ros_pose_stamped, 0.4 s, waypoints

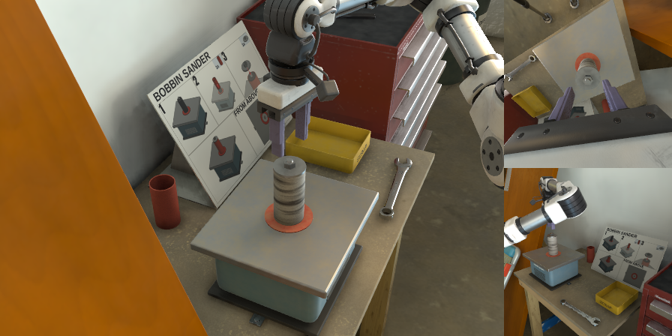R 590 104 323, 0 0 -100, 21 98 0, 53. Base. Camera 250 823 877, 40 -69 -61, -88 -48 -3
pose: {position: {x: 0.5899, y: 0.1039, z: 0.3226}, orientation: {x: -0.106, y: -0.994, z: -0.001, w: 0.000}}
gripper: {position: 0.0530}
base: {forward: 0.0000, left: 0.0000, turn_left: 0.000}

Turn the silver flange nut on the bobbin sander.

pose: {position: {x: 0.5887, y: 0.1038, z: 0.3116}, orientation: {x: -0.323, y: -0.947, z: -0.001, w: 0.000}}
gripper: {position: 0.0590}
base: {forward: -0.0001, left: 0.0001, turn_left: 0.000}
